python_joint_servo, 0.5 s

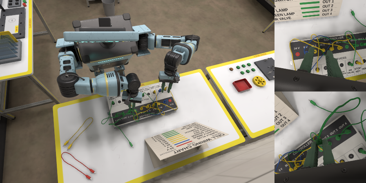R joints 142 3 -98 91 -87 88 -69, 499 42 215, 32 -9 -94, -40 -92 -5, 12. L joints 139 65 -82 122 -85 88 -141, 474 266 282, 40 -15 -90, -35 -94 0, 28. Torso joints 378. Base. Camera 802 -81 1056, -42 20 -88, 31 95 7
right.servo_j([2.474, 0.057, -1.705, 1.595, -1.515, 1.534, -1.209])
right.gripper.move(0.012)
left.servo_j([2.422, 1.126, -1.425, 2.134, -1.476, 1.528, -2.454])
left.gripper.move(0.028)
torso.move(0.378)
base.move(0.000, 0.000, 0.000)

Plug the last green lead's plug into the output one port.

right.servo_j([2.483, 0.043, -1.731, 1.778, -1.689, 1.438, -1.289])
right.gripper.move(0.000)
